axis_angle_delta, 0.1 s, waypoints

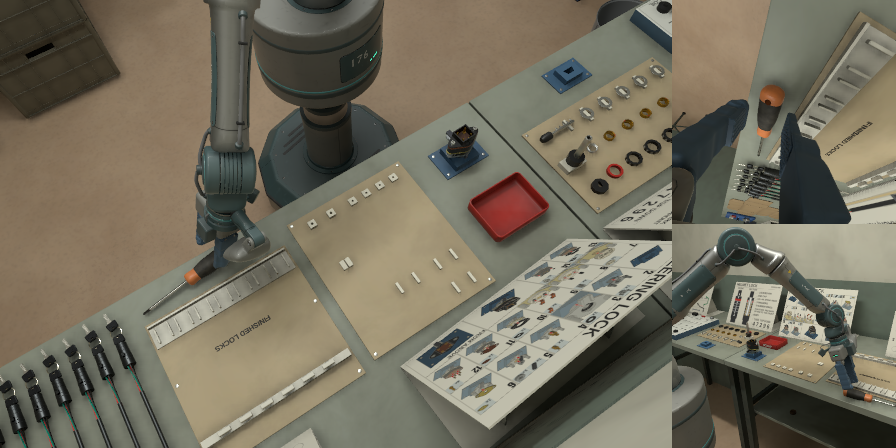R 344 -601 51, -5 -34 -94, 99 -14 0, 44. Camera 792 -682 964, -33 28 -90, 72 69 -5

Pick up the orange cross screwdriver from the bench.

position: -0.4 -0.4 -2.8; rotation: -0.14 -0.10 -0.98 0.8; gripper: 4.0
